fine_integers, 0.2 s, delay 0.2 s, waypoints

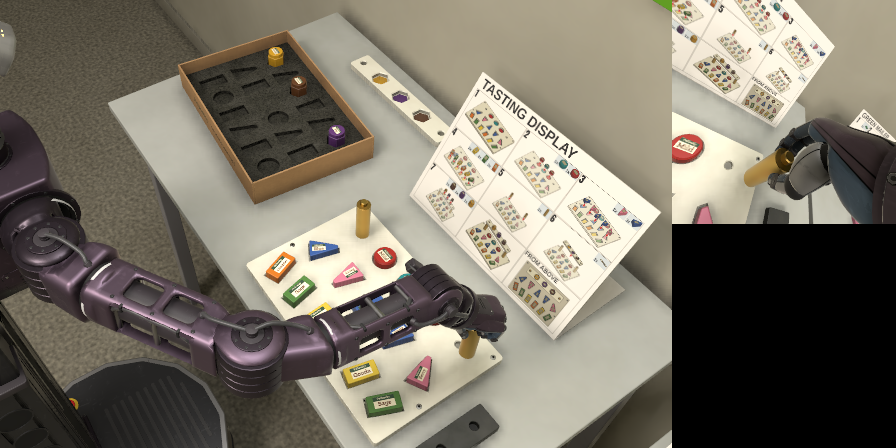R 581 -490 133, 0 0 -100, 97 -26 0, 20, tips 13 23 104, 21 57 105, 5 54 104, -8 34 49, -18 34 44. Base. Camera 82 -838 1119, 34 52 -78, 83 -55 0
58055,-49001,13250,24904,19094,-24,1987,1262,2333,10383,2066,5741,10504,521,5421,10404,-806,3354,4890,-1804,3405,4423,0,0,0

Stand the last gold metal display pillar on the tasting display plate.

59772,-45880,12133,24871,19215,51,519,1477,3990,9833,1883,4675,10198,498,4702,10112,-807,3455,4806,-1782,3418,4401,-1,-86,0
